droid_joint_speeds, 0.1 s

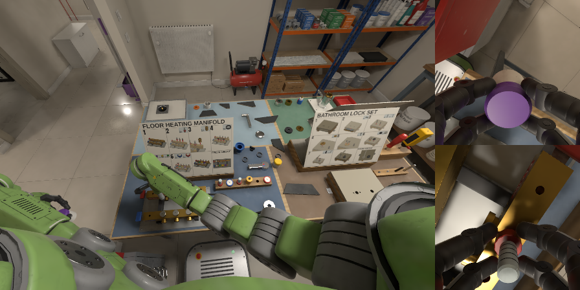R joints -53 27 13 58 139 121 161, 396 217 91, 0 0 -100, 86 51 0, 16, tips 18 -16 146, 18 16 146, -18 16 147, -18 -15 146. L joints 59 -17 82 43 127 138 -80, 300 557 201, 0 0 -100, 86 51 0, 22, tips 19 19 145, 18 -18 145, -18 -17 145, -18 18 145. Torso joints 848. Base. Head -6 54. Camera 105 -4 844, 58 -6 -81, -10 -99 0

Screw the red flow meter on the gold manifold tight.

[0.00, -0.02, 0.04, -0.01, -0.01, 0.01, -0.38, 0.85, 0.000, 0.000, 0.000, 0.000, -0.013, 0.005, 0.000, 0.000, 0.000, 0.000, 0.000, 0.000, 0.00, 0.00, 0.00, 0.00, 0.00, 0.00, 0.00, 0.95, 0.000, 0.000, 0.000, 0.000, 0.000, 0.000, 0.000, 0.000, 0.000, 0.000, 0.000, 0.000, 0.000, 0.000, 0.000, 0.00, 0.00, 0.00]
